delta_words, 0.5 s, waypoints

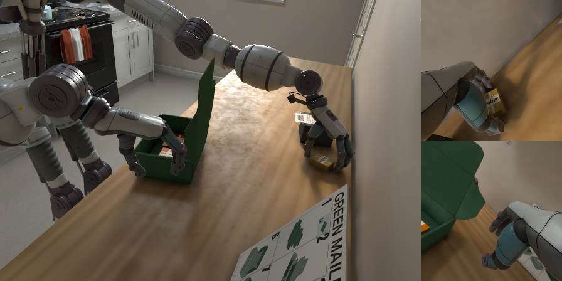R -92 412 546, 26 97 1, 96 -26 5, 59, tips 21 18 153, 30 98 155, 6 98 155. L 406 539 806, -2 99 -13, -70 8 71, 86, tips 21 -5 153, 30 -111 155, 6 -111 155. Base. Camera 1416, 4 52 85, 100 -7 0

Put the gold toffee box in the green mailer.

R right 0 close 1t500499500i500500500m499500500 L right 0 tipaway 0 close 14t500491500i500506500m500507500 B500500500
